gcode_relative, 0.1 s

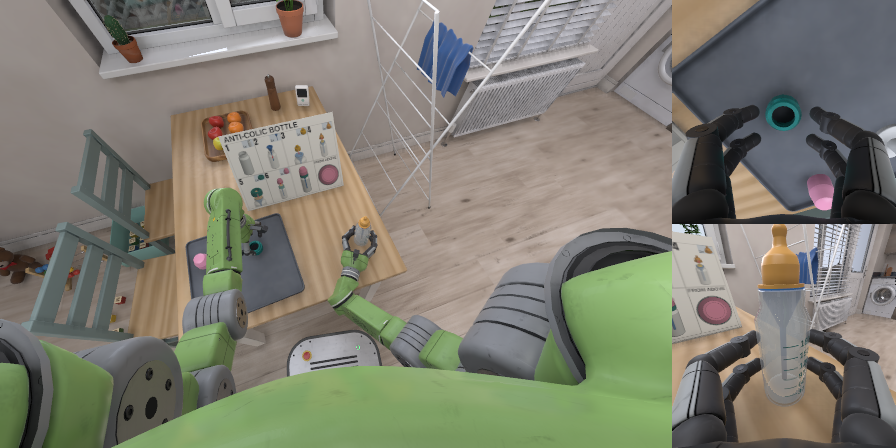R 488 -162 813, 90 -43 -6, -43 -90 0, 50, tips 18 -33 146, 18 32 146, -18 32 146, -18 -33 146. L 508 237 814, 0 0 -100, -95 30 0, 55, tips 18 36 146, 18 -35 146, -18 -36 146, -18 36 147. Base. Camera 98 -9 1612, 49 -7 -87, -14 -99 0

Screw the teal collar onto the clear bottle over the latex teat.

T1 G91 G1 X0.0 Y0.0 Z0.0 A0.0 B0.0 C0.0 S35.2
T2 G91 G1 X0.6 Y0.0 Z-7.8 A0.0 B0.0 C0.0 S56.1
